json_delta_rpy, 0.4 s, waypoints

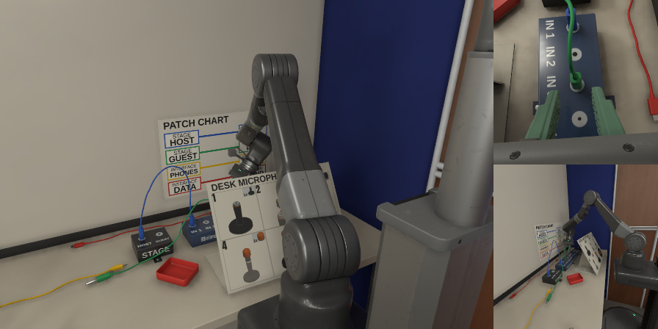R 604 -62 115, -1 61 -79, 100 1 0, 34. Base. Camera -358 388 631, 83 -45 -34, -48 -88 1

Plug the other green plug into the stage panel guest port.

{"arm": {"position": {"x": -1.8, "y": -0.8, "z": 14.9}, "rotation": {"roll": -0.1, "pitch": 3.0, "yaw": -4.2}}, "base": {"forward": 0.1, "left": 0.2, "turn_left": 0.0}}
